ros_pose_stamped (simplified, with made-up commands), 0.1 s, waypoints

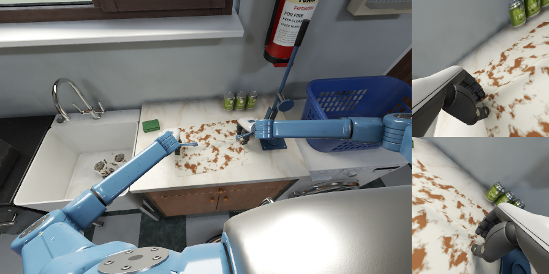R 691 -74 922, 0 1 -100, 100 9 0, 29, tips 21 39 177, 30 88 178, 6 90 178, -18 89 173, -39 94 155. L 656 292 922, 0 0 -100, -100 -8 0, 28, tips 21 -40 177, 30 -89 179, 6 -89 178, -18 -90 173, -39 -92 155. Camera 122 185 1791, 56 -5 -82, -9 -100 0
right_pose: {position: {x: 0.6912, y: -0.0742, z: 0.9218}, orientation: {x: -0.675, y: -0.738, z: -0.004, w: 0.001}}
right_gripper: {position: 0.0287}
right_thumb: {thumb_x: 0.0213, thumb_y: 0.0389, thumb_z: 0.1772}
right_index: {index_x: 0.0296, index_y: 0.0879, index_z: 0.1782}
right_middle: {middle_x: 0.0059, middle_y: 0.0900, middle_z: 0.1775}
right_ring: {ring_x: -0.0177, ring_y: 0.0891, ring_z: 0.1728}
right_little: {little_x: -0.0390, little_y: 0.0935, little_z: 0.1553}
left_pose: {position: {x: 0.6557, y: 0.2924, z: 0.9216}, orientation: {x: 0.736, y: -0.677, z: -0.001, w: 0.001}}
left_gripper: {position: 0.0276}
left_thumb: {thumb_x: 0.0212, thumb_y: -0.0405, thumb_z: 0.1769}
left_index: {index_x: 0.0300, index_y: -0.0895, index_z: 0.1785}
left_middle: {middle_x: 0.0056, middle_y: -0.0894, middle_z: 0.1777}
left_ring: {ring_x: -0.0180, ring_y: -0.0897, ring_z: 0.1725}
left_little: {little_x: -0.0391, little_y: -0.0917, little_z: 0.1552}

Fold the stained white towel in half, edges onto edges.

right_pose: {position: {x: 0.6914, y: -0.0753, z: 0.9168}, orientation: {x: -0.677, y: -0.736, z: 0.000, w: 0.003}}
right_gripper: {position: 0.0140}
right_thumb: {thumb_x: 0.0213, thumb_y: 0.0478, thumb_z: 0.1763}
right_index: {index_x: 0.0296, index_y: 0.0801, index_z: 0.1782}
right_middle: {middle_x: 0.0059, middle_y: 0.0837, middle_z: 0.1778}
right_ring: {ring_x: -0.0177, ring_y: 0.0825, ring_z: 0.1728}
right_little: {little_x: -0.0390, little_y: 0.0858, little_z: 0.1553}
left_pose: {position: {x: 0.6539, y: 0.2921, z: 0.9165}, orientation: {x: 0.733, y: -0.680, z: -0.005, w: 0.004}}
left_gripper: {position: 0.0137}
left_thumb: {thumb_x: 0.0210, thumb_y: -0.0480, thumb_z: 0.1769}
left_index: {index_x: 0.0300, index_y: -0.0808, index_z: 0.1777}
left_middle: {middle_x: 0.0056, middle_y: -0.0828, middle_z: 0.1777}
left_ring: {ring_x: -0.0180, ring_y: -0.0831, ring_z: 0.1725}
left_little: {little_x: -0.0389, little_y: -0.0849, little_z: 0.1552}
